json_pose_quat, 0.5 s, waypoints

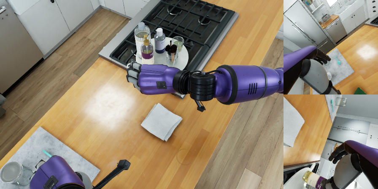R 1009 -416 212, 62 -62 -48, 68 73 -6, 92, tips 26 23 218, 37 141 220, 7 141 219, -22 142 212, -48 145 191. L 907 142 312, 0 0 -100, -100 0 0, 168, tips 26 18 216, 37 -182 218, 7 -183 219, -22 -184 213, -49 -181 180. Camera 615 90 1060, 35 -38 -85, -82 -57 -9
{"right": {"position": [1.009, -0.416, 0.212], "rotation": [0.463, 0.299, 0.807, -0.211], "gripper": 0.092, "thumb": [0.026, 0.023, 0.218], "index": [0.037, 0.141, 0.220], "middle": [0.007, 0.141, 0.219], "ring": [-0.022, 0.142, 0.212], "little": [-0.048, 0.145, 0.191]}, "left": {"position": [0.907, 0.142, 0.312], "rotation": [0.000, 0.707, -0.707, -0.001], "gripper": 0.168, "thumb": [0.026, 0.018, 0.216], "index": [0.037, -0.182, 0.218], "middle": [0.007, -0.183, 0.219], "ring": [-0.022, -0.184, 0.213], "little": [-0.049, -0.181, 0.180]}}

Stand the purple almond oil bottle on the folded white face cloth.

{"right": {"position": [1.032, -0.433, 0.225], "rotation": [0.538, 0.317, 0.746, -0.233], "little": [-0.048, 0.146, 0.191]}, "left": {"rotation": [0.000, 0.707, -0.707, 0.000]}}
